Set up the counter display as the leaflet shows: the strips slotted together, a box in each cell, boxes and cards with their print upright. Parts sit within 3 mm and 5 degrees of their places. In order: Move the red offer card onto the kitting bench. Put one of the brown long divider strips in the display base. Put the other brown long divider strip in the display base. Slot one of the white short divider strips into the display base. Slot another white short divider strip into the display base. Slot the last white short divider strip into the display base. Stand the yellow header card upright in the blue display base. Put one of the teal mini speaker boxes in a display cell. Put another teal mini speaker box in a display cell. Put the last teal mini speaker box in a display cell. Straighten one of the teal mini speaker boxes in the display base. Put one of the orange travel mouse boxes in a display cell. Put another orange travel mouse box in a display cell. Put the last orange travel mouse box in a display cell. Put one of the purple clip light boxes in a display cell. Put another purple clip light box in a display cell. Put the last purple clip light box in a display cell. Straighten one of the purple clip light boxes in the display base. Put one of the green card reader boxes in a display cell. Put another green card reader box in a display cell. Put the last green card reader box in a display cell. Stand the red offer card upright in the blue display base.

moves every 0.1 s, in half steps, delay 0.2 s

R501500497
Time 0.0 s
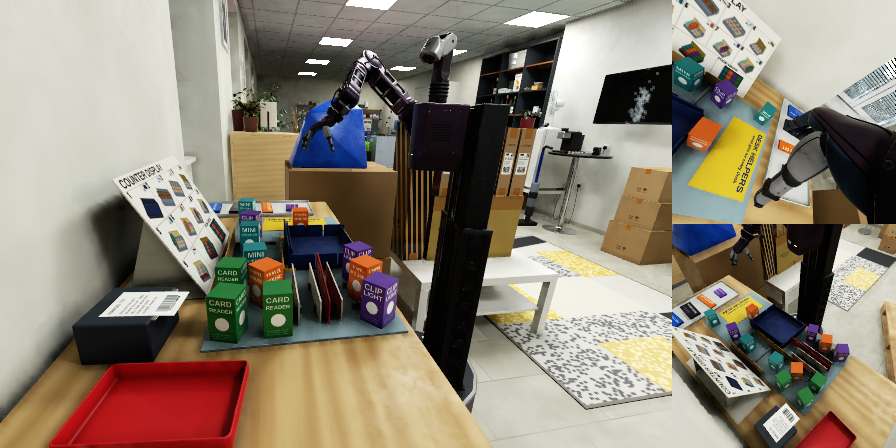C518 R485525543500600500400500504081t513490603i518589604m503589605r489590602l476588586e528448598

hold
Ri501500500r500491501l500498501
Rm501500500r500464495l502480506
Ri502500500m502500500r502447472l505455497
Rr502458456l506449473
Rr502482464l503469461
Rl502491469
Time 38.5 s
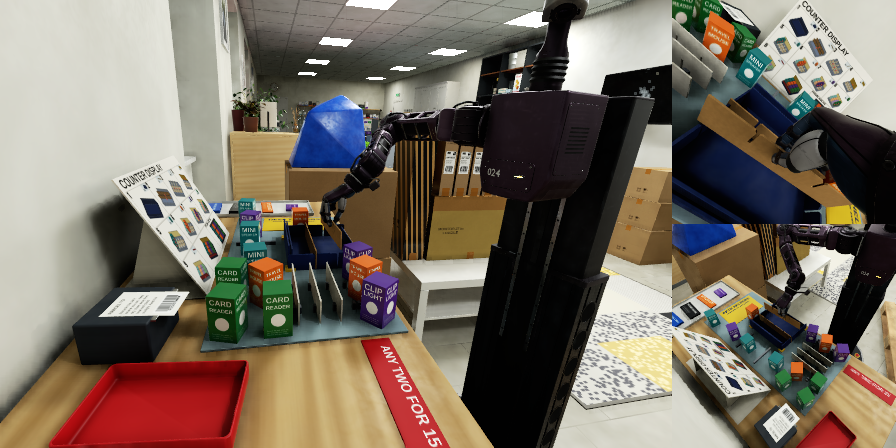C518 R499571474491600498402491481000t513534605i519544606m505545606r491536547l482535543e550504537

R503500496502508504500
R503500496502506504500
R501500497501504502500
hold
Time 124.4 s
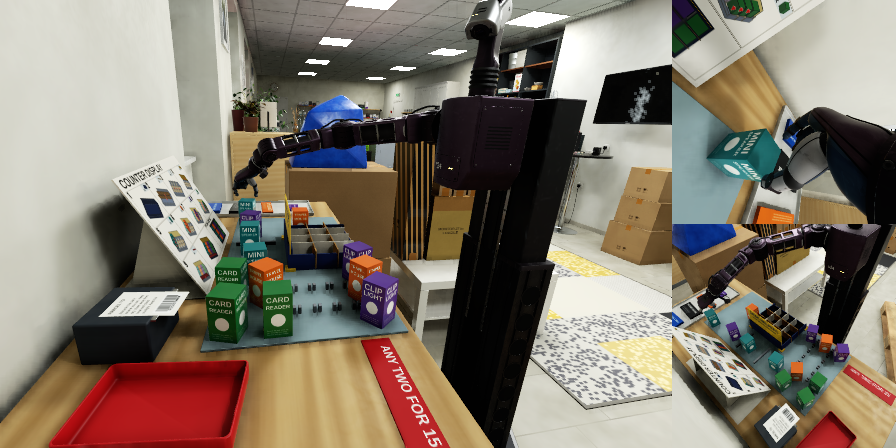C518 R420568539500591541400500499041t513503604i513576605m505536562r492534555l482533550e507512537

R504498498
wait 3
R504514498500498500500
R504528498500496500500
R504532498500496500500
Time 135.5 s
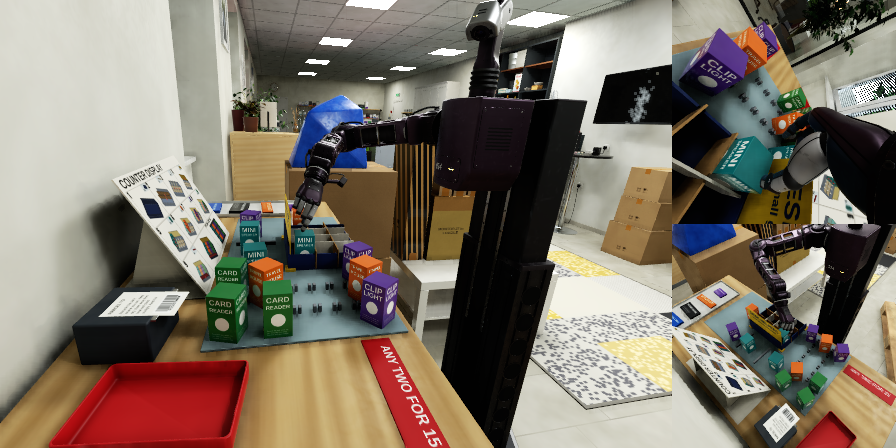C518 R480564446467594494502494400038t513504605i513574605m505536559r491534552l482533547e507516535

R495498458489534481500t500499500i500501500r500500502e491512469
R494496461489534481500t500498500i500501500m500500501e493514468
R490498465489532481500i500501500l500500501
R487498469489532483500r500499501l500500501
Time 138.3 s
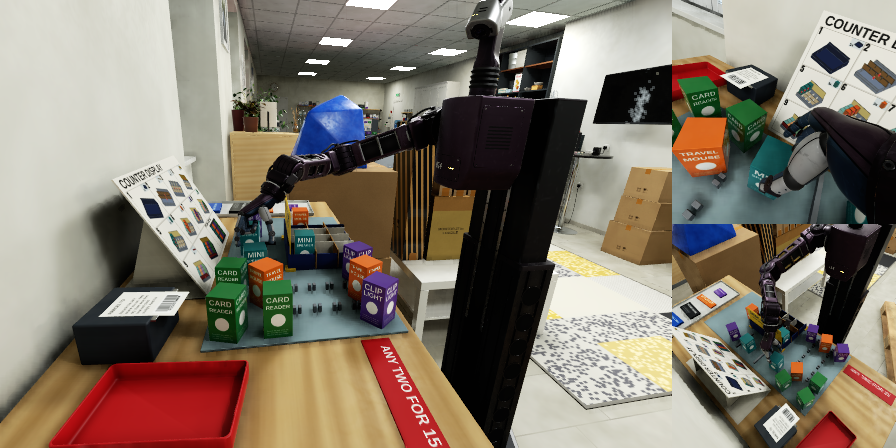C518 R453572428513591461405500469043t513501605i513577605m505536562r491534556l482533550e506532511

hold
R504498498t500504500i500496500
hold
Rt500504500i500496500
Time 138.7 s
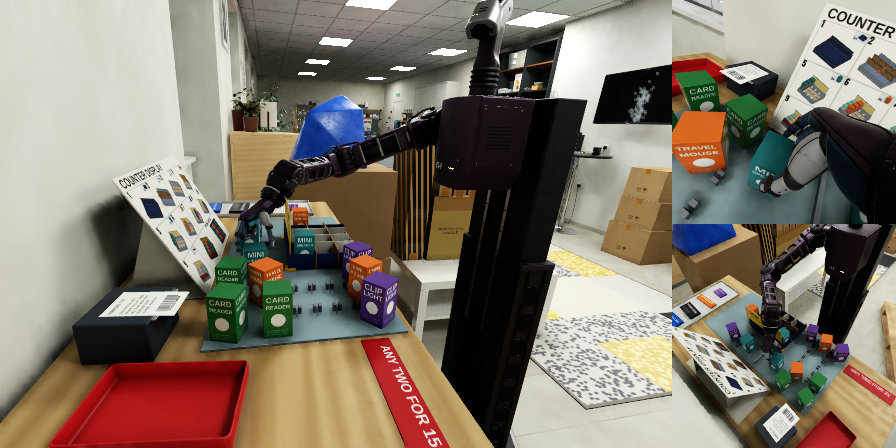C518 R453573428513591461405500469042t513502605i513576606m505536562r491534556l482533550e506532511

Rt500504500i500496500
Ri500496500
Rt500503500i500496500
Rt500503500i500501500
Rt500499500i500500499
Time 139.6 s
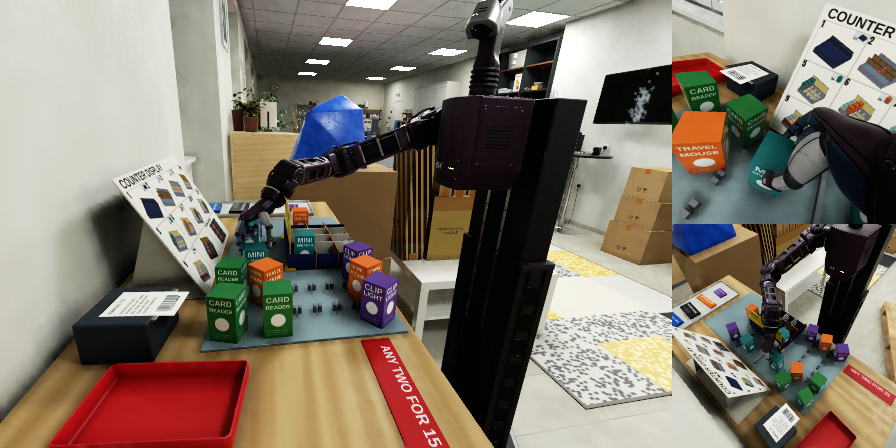C518 R453573428513591461405500469032t513509605i513569605m505536561r491534555l482533549e506532511

Rt501517498i501484498m500500497r500500498l501500498
Rt501516498r500500498
Rm500500497r500500498l501500498
R504496498r500500498l500500498
R508480498500496500500
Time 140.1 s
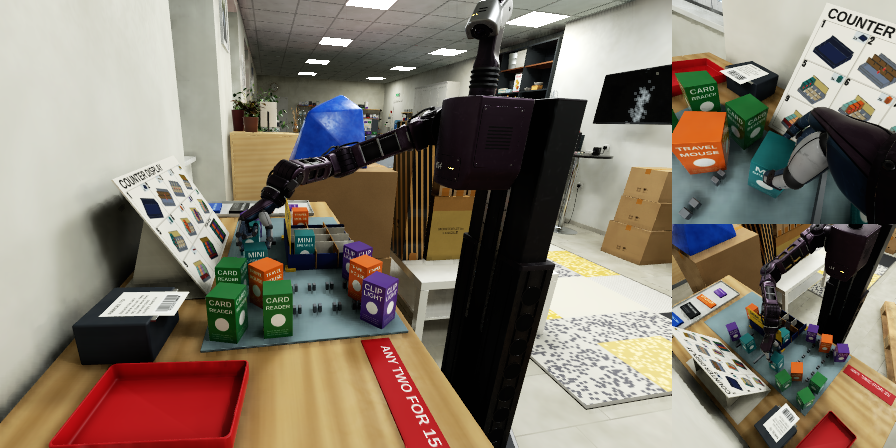C518 R453573428513591461405500469030t513510605i512569605m505537557r492533551l483533546e506532511

R514462497500490500500m500500498r500500498l500500498
R528458498501480502500
R542464495500470500500
R551468495500466500500m500501499r500501499l500501499
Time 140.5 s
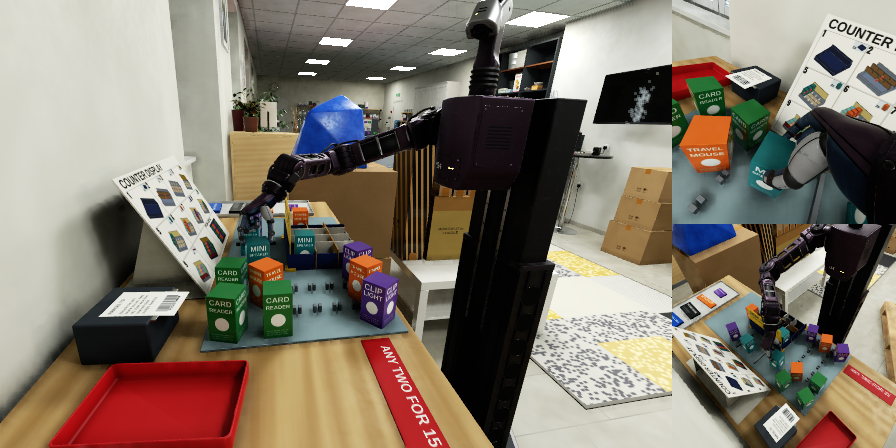C518 R456567428515591462408500462030t513510605i512569605m505537554r492533549l482533544e505530513

R553470494500464500500
R555470493502462499500
R554470496502462499500
R553470499499462498500r500501499l500501499e495482513
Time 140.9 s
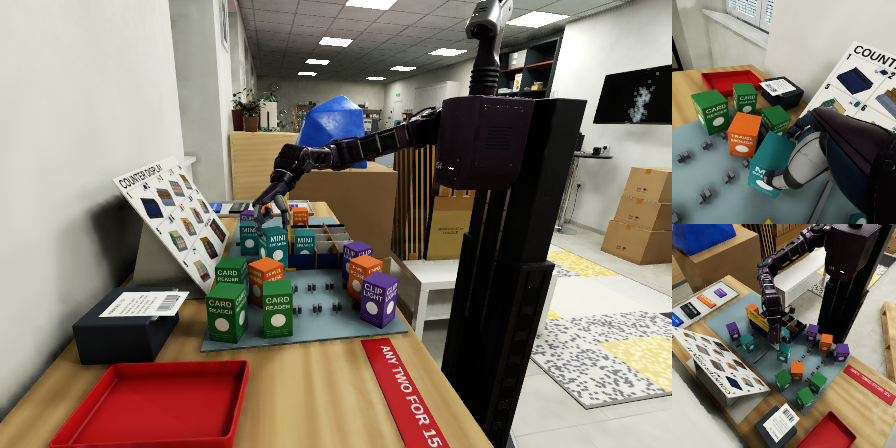C518 R467561428524592468421500439031t513510605i512569605m505538553r492534548l482534543e504527517

R548470503499462498500
R544470507500462500500
R544468512500462500500
R542470517502462499500r499501500
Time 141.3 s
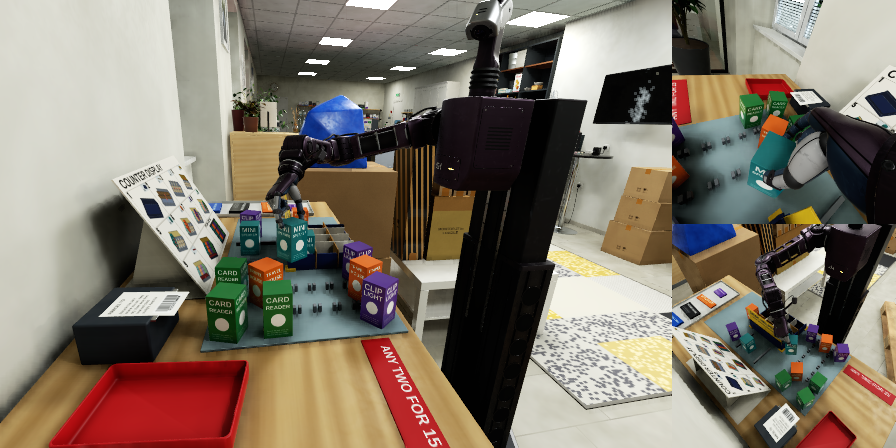C518 R477555429532592476440500420031t513510605i512569605m505538553r492535547l482535542e504524520

R536470523502462499500
R531470527499462498500
R529470532499462498500
R527470538502462499500e498478514
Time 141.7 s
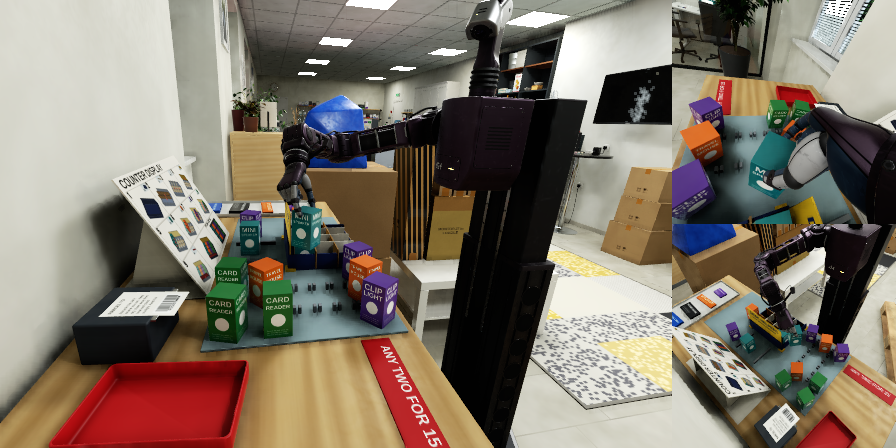C518 R486549435538591487467500405031t513510605i512569605m505538553r491536547l482535542e504522522

R525470541502462499500e498466519
R524470544502464499500e497456521
R522472545502464499500e499458521
R520482546502464499500e500464518
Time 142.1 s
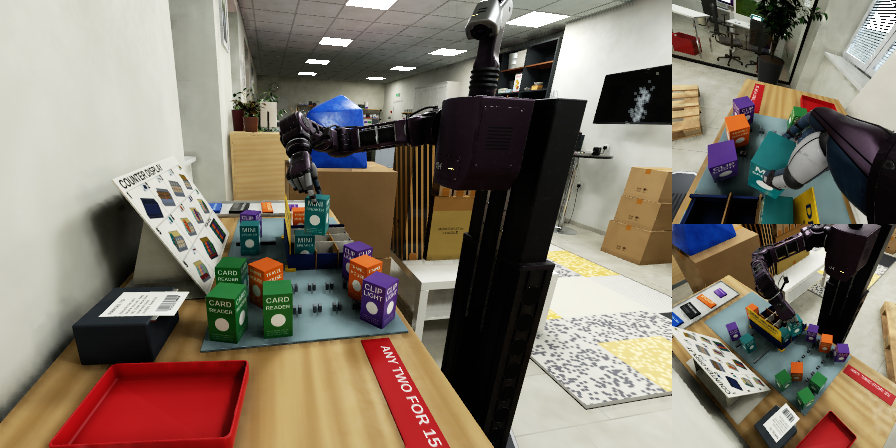C518 R490543444540592497491501400031t513510605i512569605m505538553r491536547l482535542e503515526

R518498542502466499500e501472515
R516522532500472500500e502484513
R513544522500480500500e502492508
R507556510502490499500e503498505
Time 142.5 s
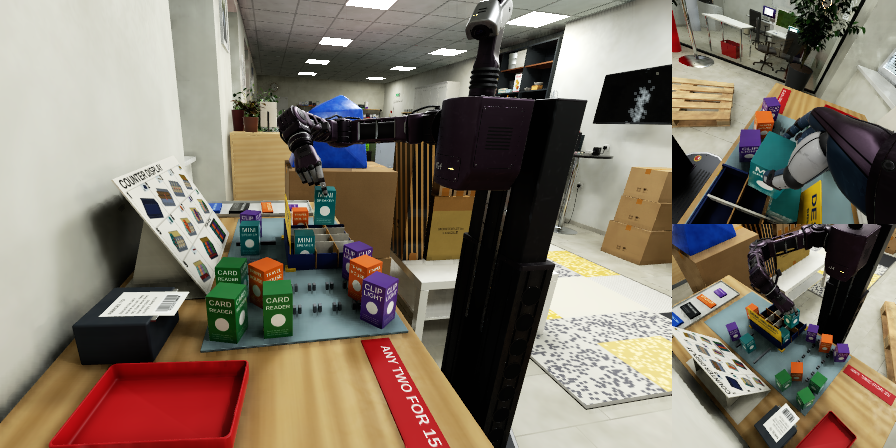C518 R494543453540592507515501401031t513510605i512569605m505538553r491536547l482535542e504510529

R504560503e498502496
R502554499
R502540499
R504522498
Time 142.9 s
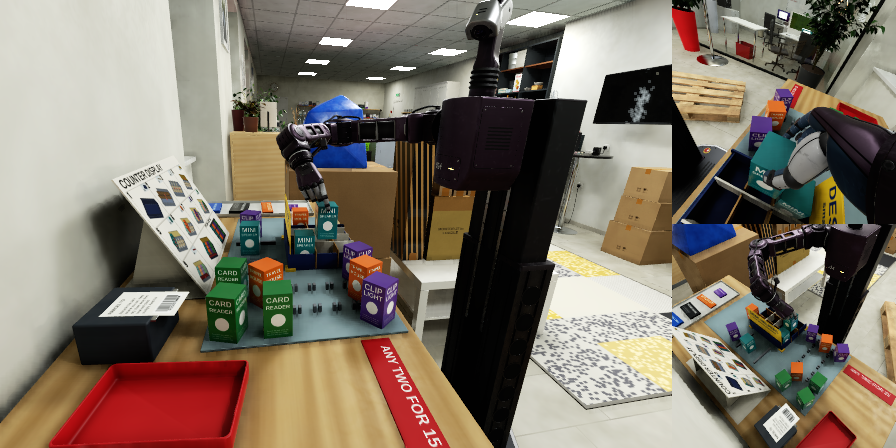C518 R494555455540591509519502402031t513510605i512569605m505538553r491536547l482535542e504510529

hold
hold
hold
hold
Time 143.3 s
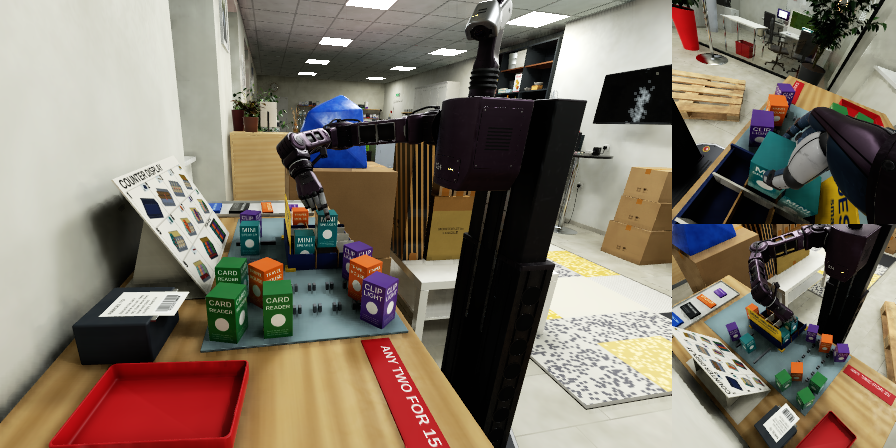C518 R494558455540591509519502402031t513510605i512569605m505538553r491536547l482535542e504512529

R502500499497500499500
R503500501496498500500
R503504501
R502508499
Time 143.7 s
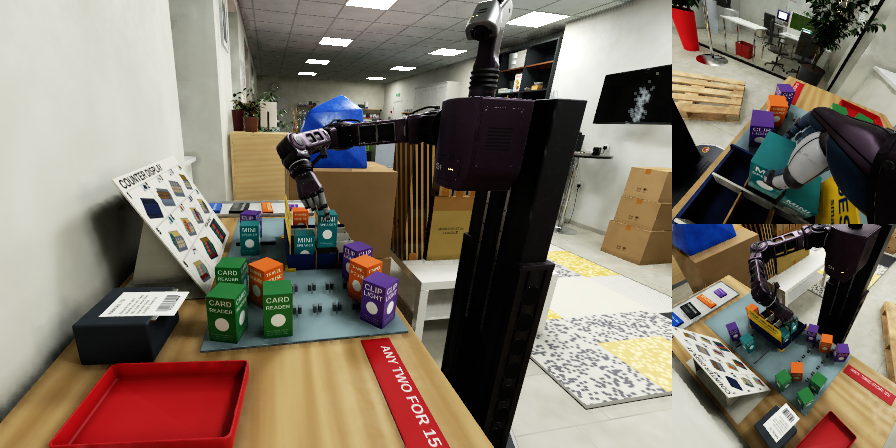C518 R494559455540591508520500402031t513510605i512569605m505538553r491536547l482535542e504513530

R502510499t499516498
R504510498
R504510498
R502510499
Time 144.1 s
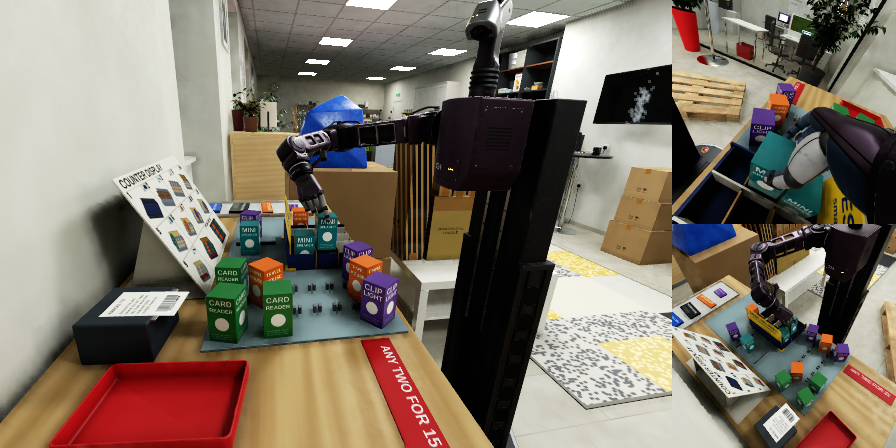C518 R494561455540591508520500402031t511510604i512569605m505538553r491536547l482535542e504514530

R502510499t502515498i502483498
R501510497
R501510497
R502510499
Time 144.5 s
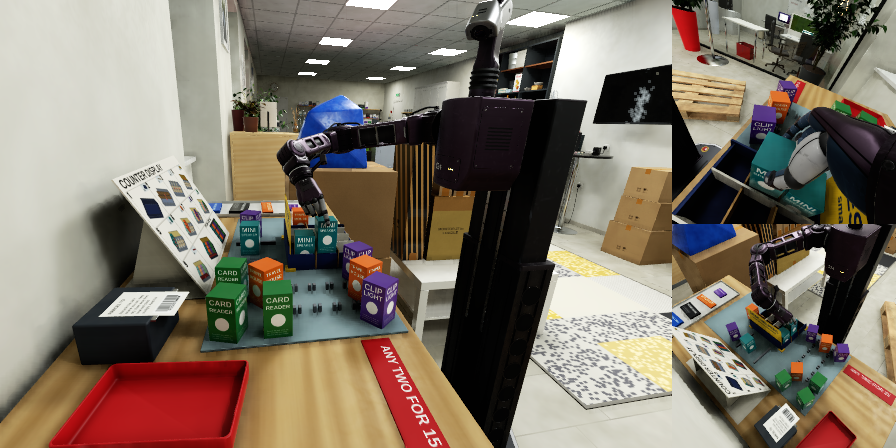C518 R494564455540591508520500402031t511510604i513569605m505538553r491536547l482535542e505515529

R504510498
R504510498
R504510498t502516498i501484498
R502510499
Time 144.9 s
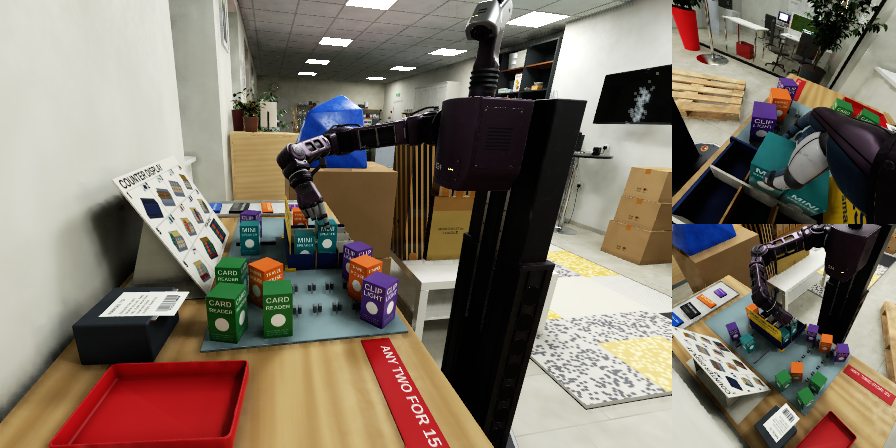C518 R494566455540591508520500402031t511510604i513568605m505538553r491536547l482535542e505517529

R502510499
R502510499
R502510499
R502510499
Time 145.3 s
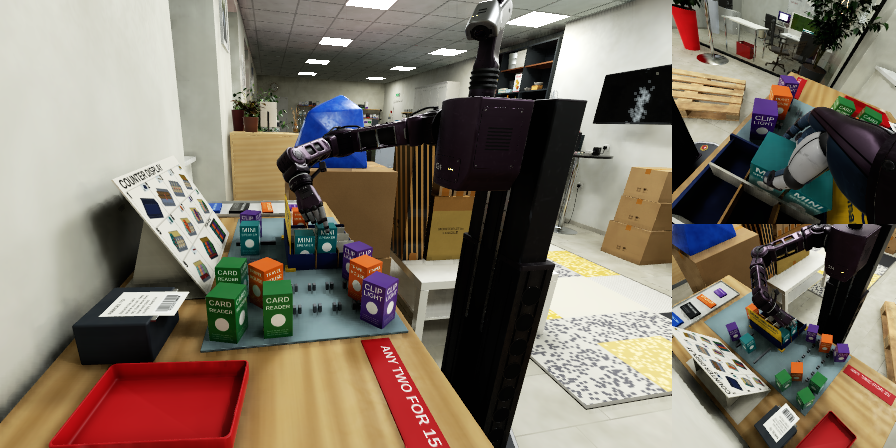C518 R494568455540591508520500402031t512510605i512568605m505538553r491536547l482535542e505518529

R504510498
R504512498
R502512499
R502508499
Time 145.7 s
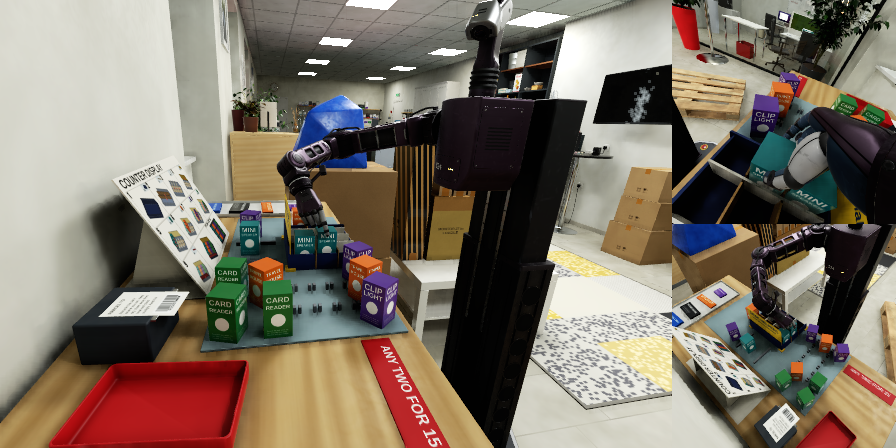C518 R494571455540591508520500402031t512510605i512568605m505538553r491536547l482535542e505520529

hold
R503500496
hold
hold
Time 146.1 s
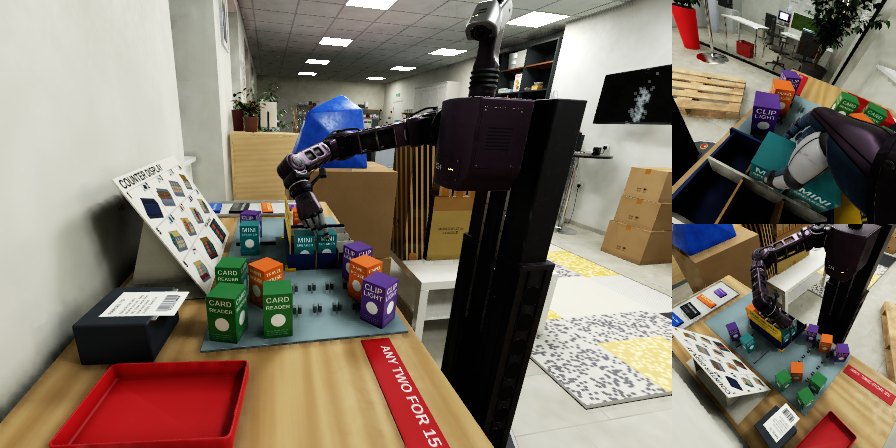C518 R494572455540591508520500402031t512510605i512568605m505538553r491536547l482535542e505520528

R502500499t501511499i501490499
Rt500503500i500498500
Rt500498500i500502500
Rt500496500i500503500
Rt500497500
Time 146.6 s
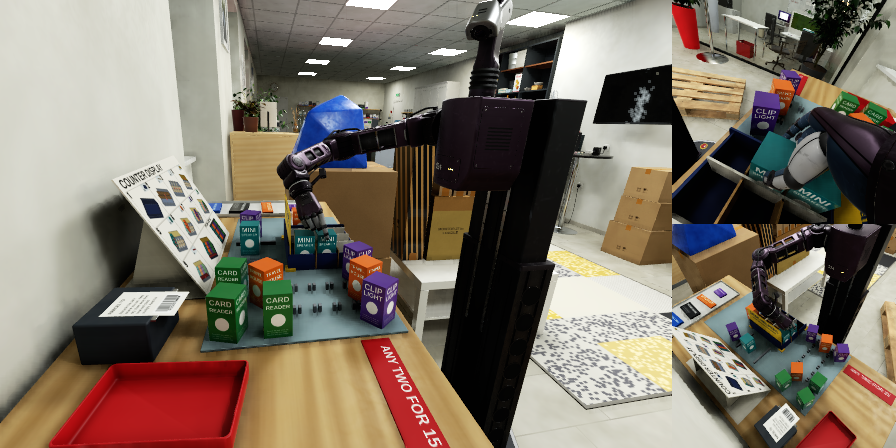C518 R494572455540591508520500402035t512507605i512572605m505538553r491536547l482535542e505520528

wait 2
R502498499m500499504r500499504l500499501
Rt501500500m500499506r500499503l500498504
Rm500499506r501498503l500499503
R504490498t500501500m500500504r501498503
R502470499500502500500l501500501e495476504
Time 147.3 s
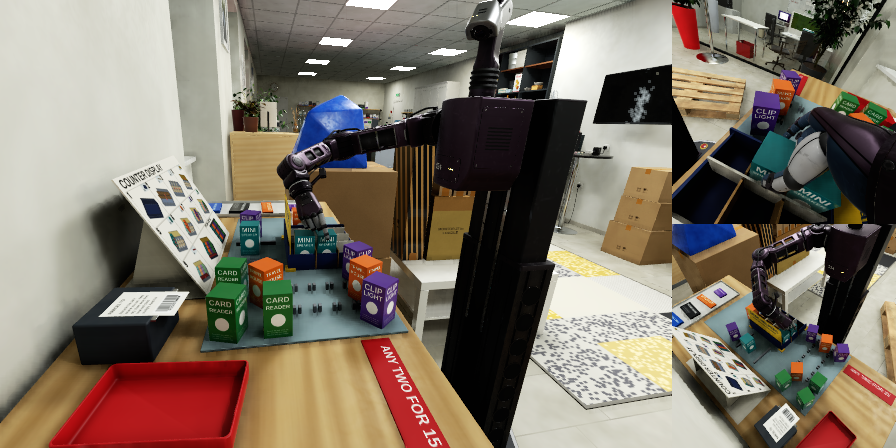C518 R494572455540591508520500402036t512506605i512572605m505536558r491535550l481534545e505520528

R496454500500506500500t500499500i501501500e498472510
R480446505500518500500t500499500m500500501r500500501l500500501e500468518
R466448512500532500500t500498500i500502500m500500501r500500501l500500501e505472529
R459454516500538500500t500499500i500501500m500500501r500500501l500500501
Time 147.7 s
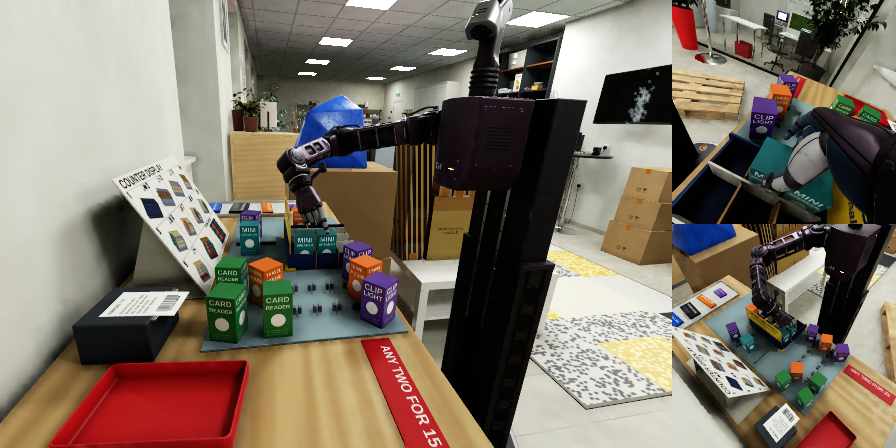C518 R492564456540591505514500401036t512506605i513573605m505536561r492533553l482534546e505515531

R456462515500540500500t500498500i500502500m500500501r500501502l501499503
R455464513500540500500i500501500
R455466513500540500500t500498500i500502500
R458470514500540500500i500501500l500500501
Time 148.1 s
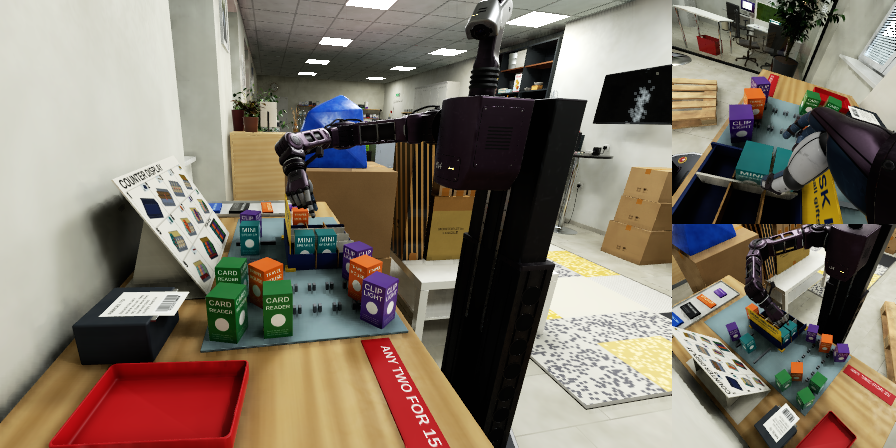C518 R484556458541591495489500401039t512504605i513575605m505536562r492533555l482533549e507511537

R459472516500538500500i500501500
R458478514500538500500t500499500i500501500e510478520
R456486515501540502500t500499500
R458492514500540500500i500501500
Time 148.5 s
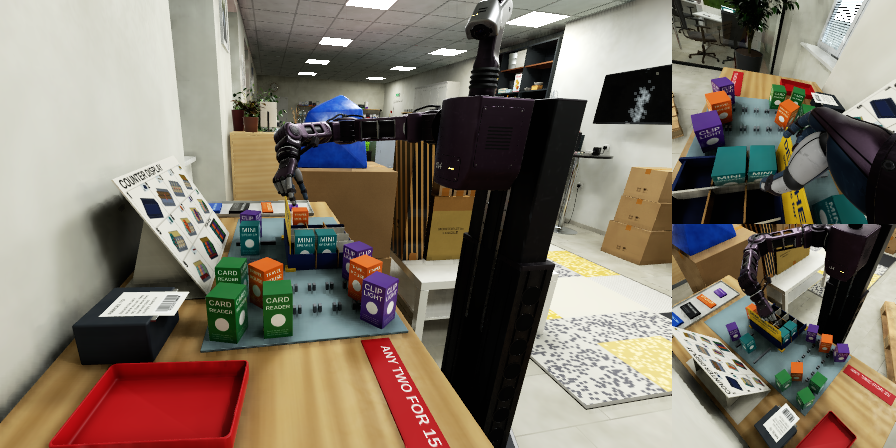C518 R474550461538591484461500408041t512503605i513576605m505536562r492534555l482533550e508507541

R458496514500540500500t500499500i500501500
R458502514501540502500
R458508514501540502500
R459514511500540500500
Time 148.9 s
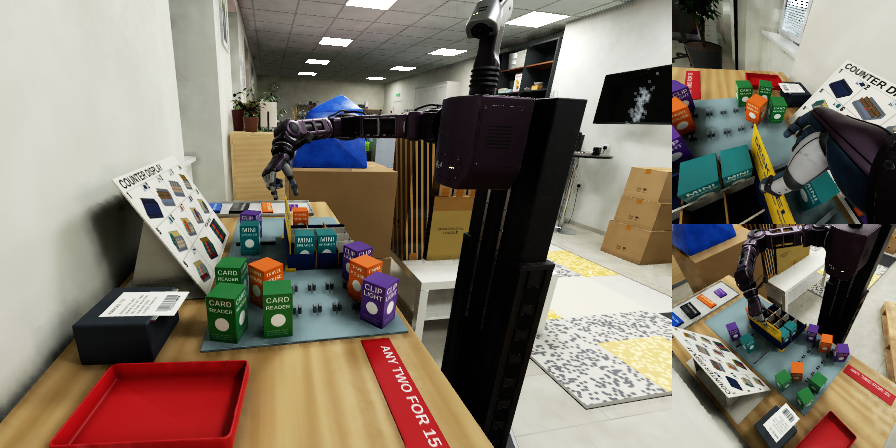C518 R464549464532591473436500423043t512501605i513577605m505536562r492534555l482533550e510504543

R457520512500540500500
R458526514501538502500e496490495
R458530514501540502500
R460530513501540502500
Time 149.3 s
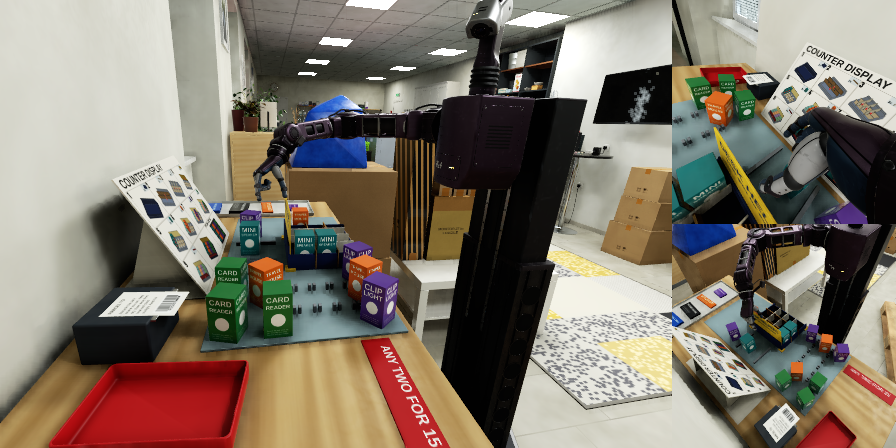C518 R454553467523591466417500445043t512501605i513577605m505536562r492534555l482533550e509503543

R460530513500540500500
R461532512500538500500
R465532510501534502500
R477532507501524502500
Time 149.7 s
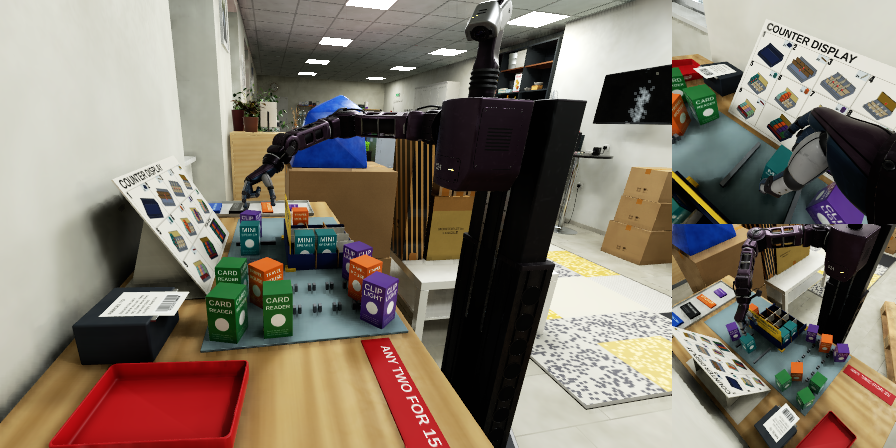C518 R445559470512591461404500471043t512501605i513577605m505536562r492534555l482533550e508503540

R488530503502514499500
hold
R500504500
hold
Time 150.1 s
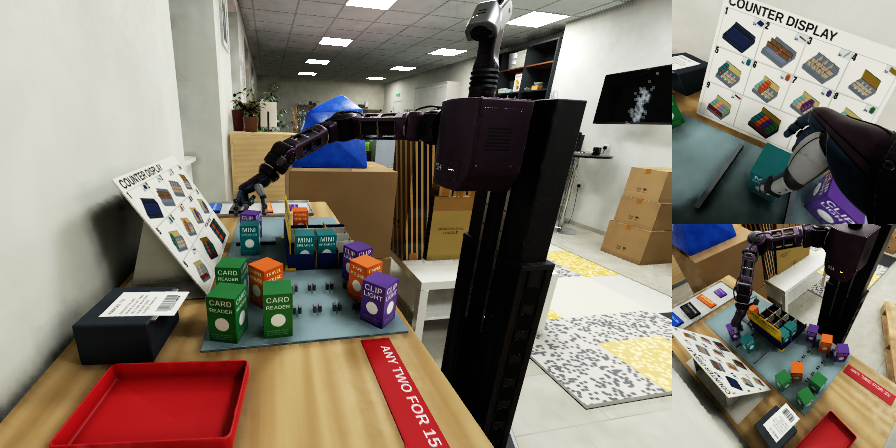C518 R440566471507591460401501486043t512501605i513577605m505536562r492534555l482533550e507505537

R503498496
R503502496
R503516496
R504530498
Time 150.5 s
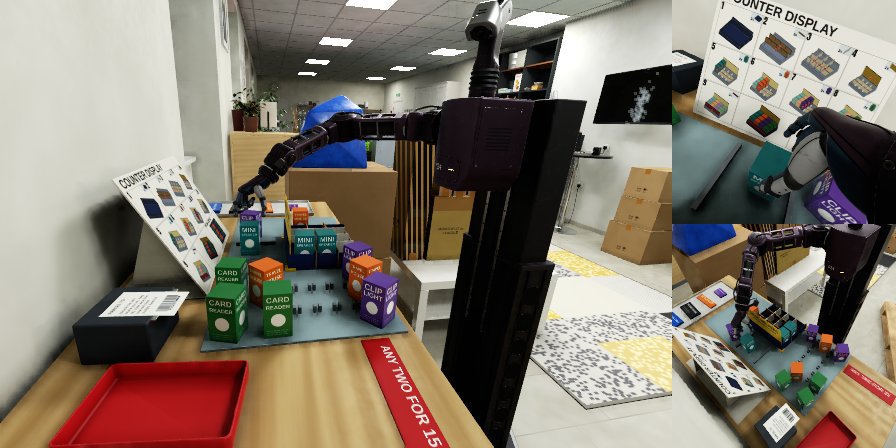C518 R440566471506591460401501486043t512501605i513577605m505536562r492534555l482533550e507506537

R504532498
R502524499
R502512499
hold
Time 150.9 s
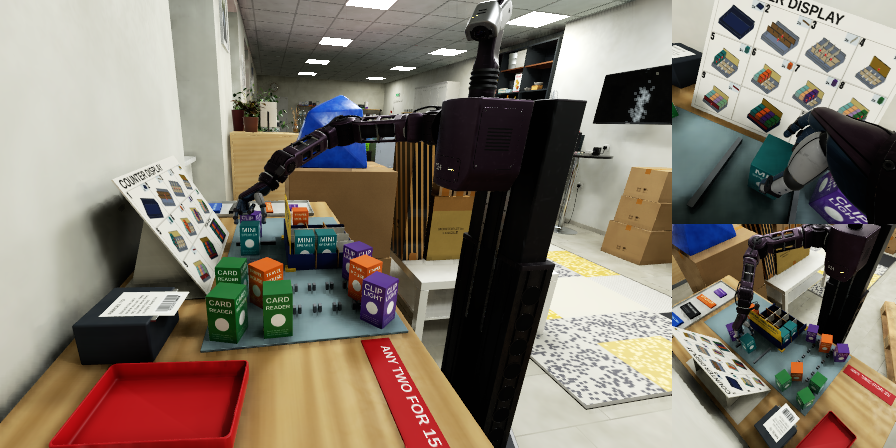C518 R440573471507591460401501486043t512501605i513577605m505536562r492534555l482533550e506509536

hold
Rt500504500i500495500
hold
Rt500504500i500495500
Rt500504500i500495500
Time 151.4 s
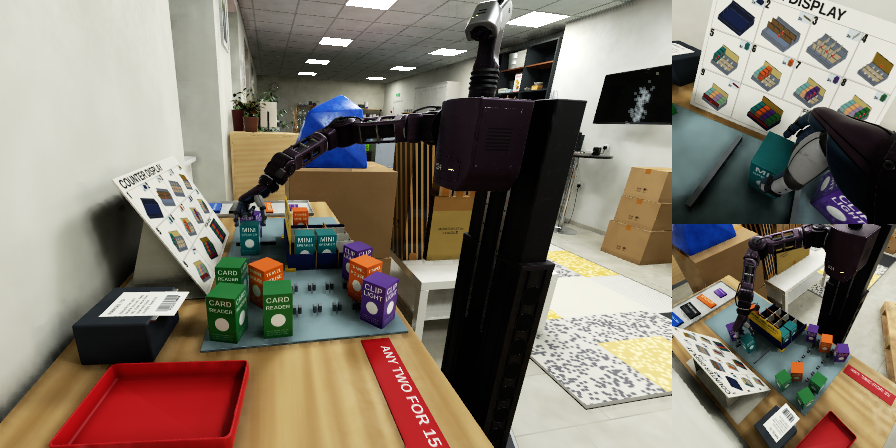C518 R440573471506591460401501486039t512504605i513573605m505536562r492534555l482533550e506510536

R504500498i500495500
Rt500503500i500495500
Rt500503500i500501500
Ri500496500
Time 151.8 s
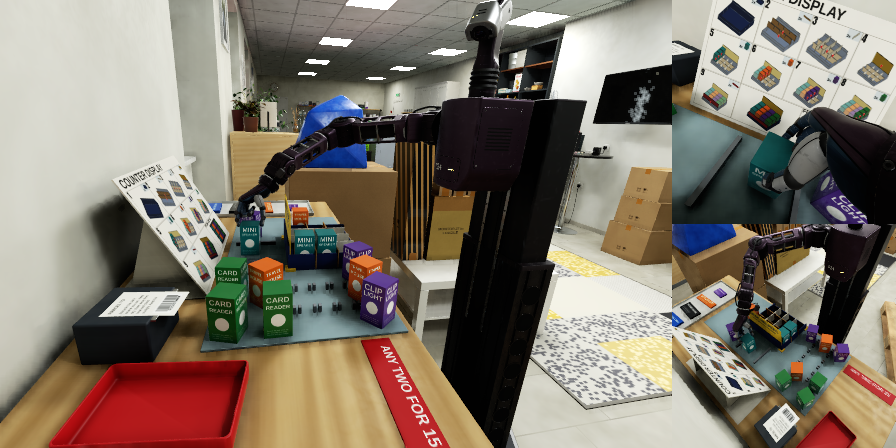C518 R440573471506591460401501486033t512507605i513569605m505536562r492534555l482533550e506510536

Rt501508500i501490499m500500498r499500498l500500499
Rt501513499i502483498m500500497l500500498
Rt501514499r500500497l501500498
Rt501516498i501484498m500500497l501500498
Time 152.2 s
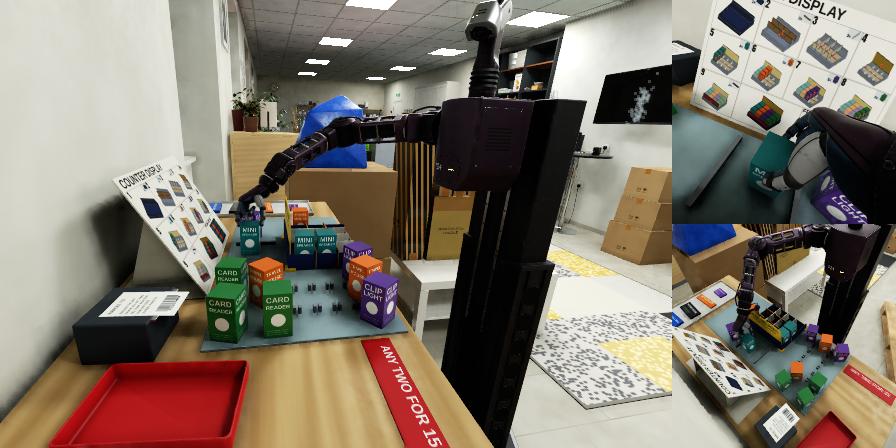C518 R440573471506591460401501486031t513508605i513568605m505536560r491534554l482533549e506510536

Rr500500498l501500498
Rm500500497r500500498l500500498
Rr500500498l500500498
R502492499
R502472499m500500498r500500498l500500498
R501446497e502468508
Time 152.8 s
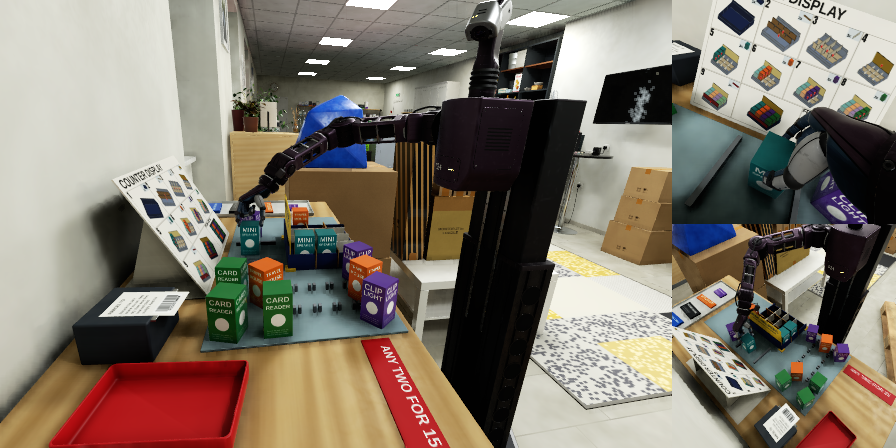C518 R440573471506591460401501486031t513509604i513568605m505536556r492534550l482533546e506509536

R503418496e504456513
R504402498m500501498r500501499l500501499
R504394498e510448515
R510396497500494500500e508448512
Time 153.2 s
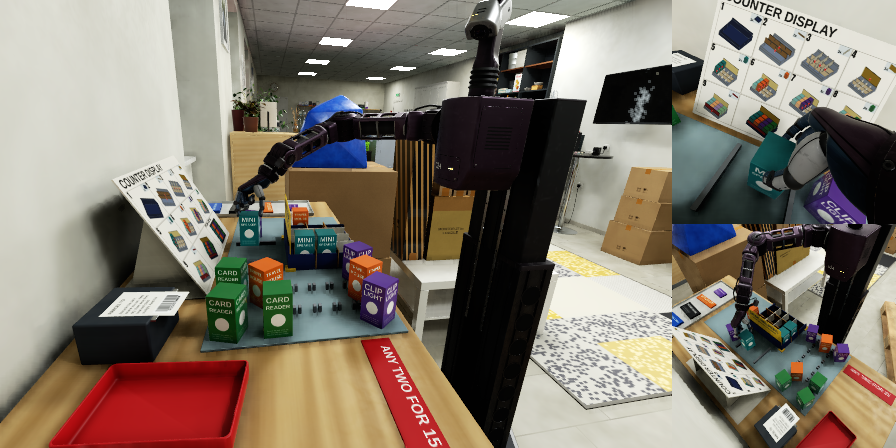C518 R440561471506591460401500486031t513509604i512568605m505537554r492534549l482533544e507502539

R527412491500482500500
R545432487500470500500r499501499l500501499
R554452487500464500500
R556462488500462500500
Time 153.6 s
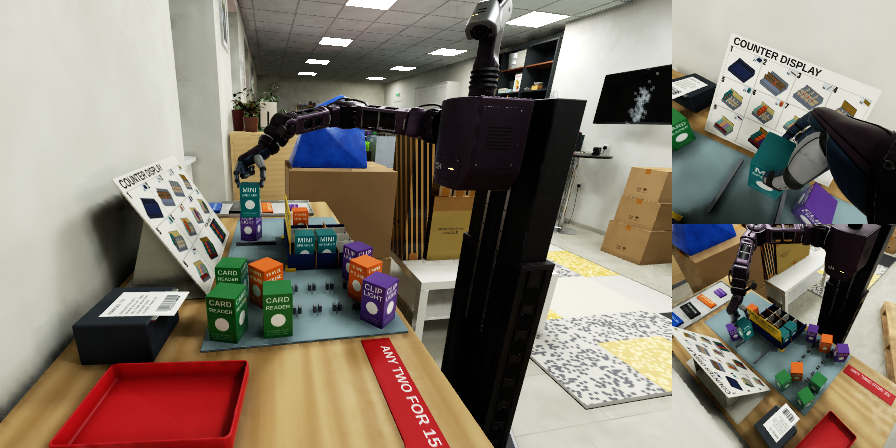C518 R443541471509591461403500478031t513509604i512568605m505537553r492535548l482534543e509493542

R557468485500462500500
R557470485502462499500
R557472485502462499500
R557474485499462498500
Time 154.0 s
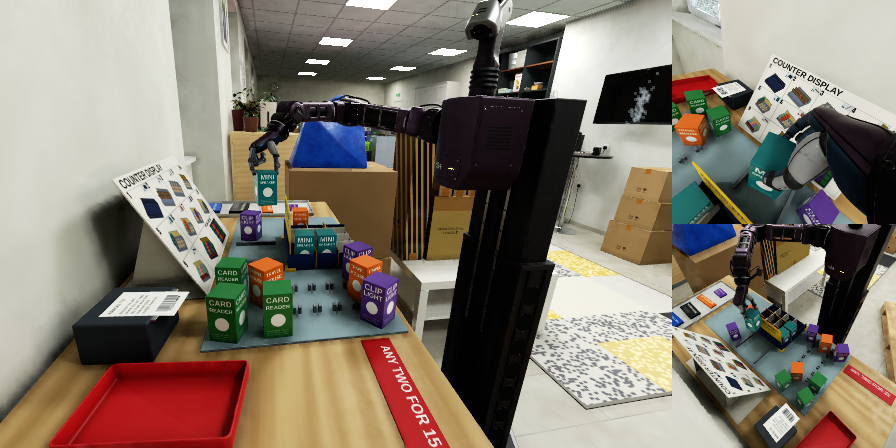C518 R456533468520592466414500449031t513509604i512568605m505537553r491535547l482535543e512493546

R557480485499462498500
R557486485500462500500
R556492483502462499500e500500500
R556496483501462497500e499500498
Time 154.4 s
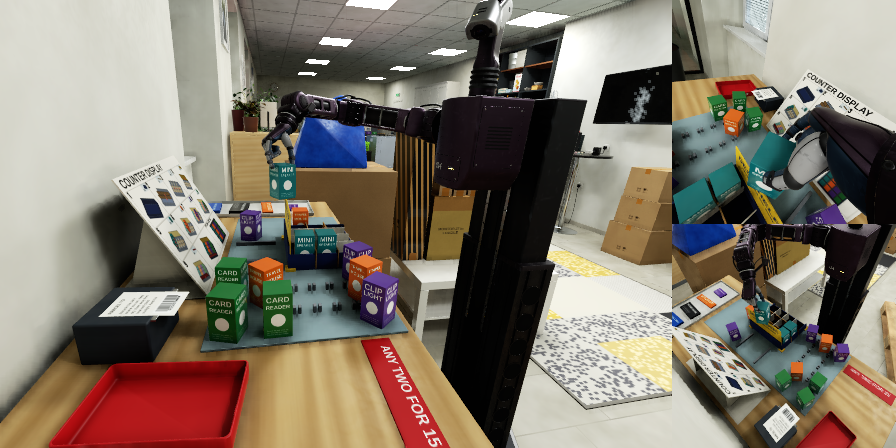C518 R467529466528592472428501430031t513509604i512568605m505537553r491535547l482535543e513493547

R556500483501460497500
R557508485500462500500
R557514485500462500500
R557518485502462499500
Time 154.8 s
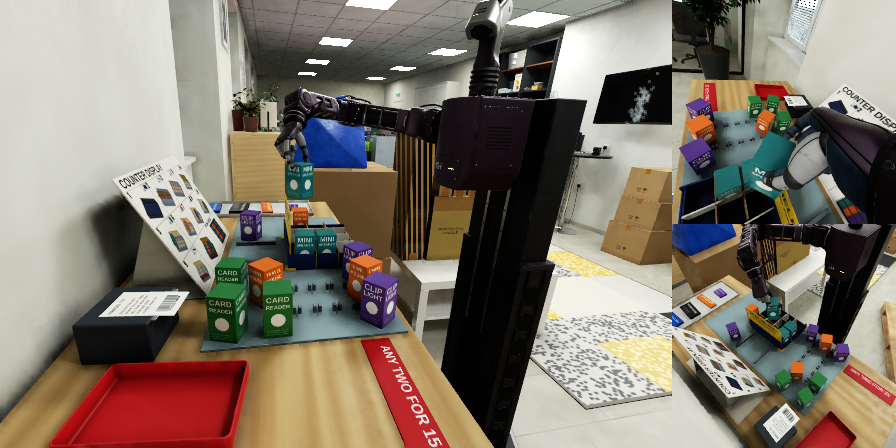C518 R480529463536592483454502411031t513509604i512568605m505537553r491535547l482535543e512494546

R559524484502462499500
R556528483502464499500
R556530483499464498500
R559534484499462498500e490516485
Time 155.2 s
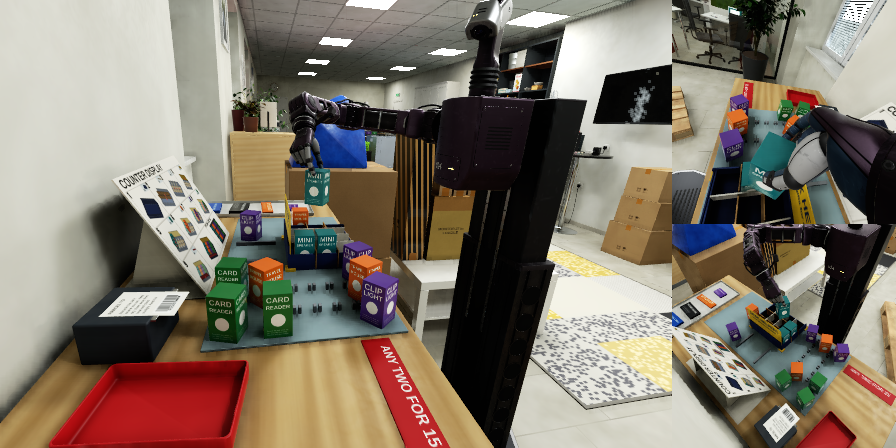C518 R491533461539592493477502403031t513509604i512568605m505537553r491535547l482535543e510498544

R559534484502462499500
R557536485502464499500
R549542487500468500500
R539548490500474500500
